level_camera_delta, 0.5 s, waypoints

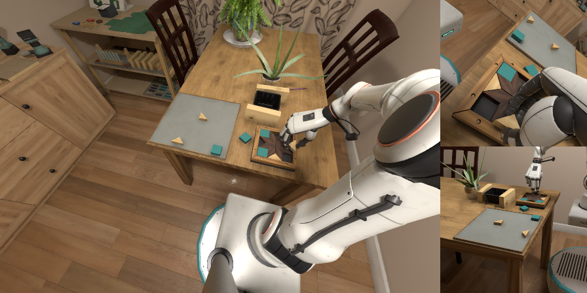R 342 597 377, 14 99 -4, -95 14 26, 18, tips 22 47 176, 34 86 178, 8 87 177, -14 61 79, -31 60 72. Base. Camera 668, 0 85 52, 100 0 0

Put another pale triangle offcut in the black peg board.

R496510502500500500486t502517495i498490497m500492497r500500500l501499500 B500500500
